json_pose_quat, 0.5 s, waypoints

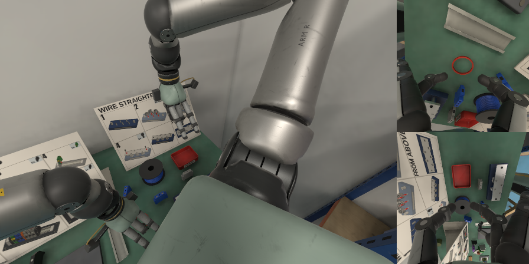R 353 -401 262, 0 0 -100, -90 44 0, 26, tips 0 -23 145, 23 102 129, 0 21 147, -23 102 129. L 342 -113 49, -2 -12 -99, 99 -12 0, 54, tips 0 37 134, 23 -101 131, 0 -35 135, -23 -102 129. Base. Head -63 43. Camera 91 -76 590, 33 -64 -69, -89 -46 0
{"right": {"position": [0.353, -0.401, 0.262], "rotation": [0.002, 0.528, -0.849, -0.001], "gripper": 0.026, "thumb": [0.000, -0.023, 0.145], "index": [0.023, 0.102, 0.129], "middle": [0.000, 0.021, 0.147], "ring": [-0.023, 0.102, 0.129]}, "left": {"position": [0.342, -0.113, 0.049], "rotation": [0.040, 0.748, 0.661, -0.048], "gripper": 0.054, "thumb": [0.000, 0.037, 0.134], "index": [0.023, -0.101, 0.131], "middle": [0.000, -0.035, 0.135], "ring": [-0.023, -0.102, 0.129]}, "base": [0.000, 0.000, 0.000], "head": [-1.094, 0.756]}

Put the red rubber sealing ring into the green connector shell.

{"right": {"index": [0.023, 0.103, 0.130], "middle": [0.000, 0.022, 0.147], "ring": [-0.023, 0.102, 0.130]}, "left": {"position": [0.340, -0.118, 0.005], "rotation": [0.042, 0.748, 0.661, -0.049], "gripper": 0.055, "index": [0.023, -0.103, 0.129], "middle": [0.000, -0.036, 0.135]}}
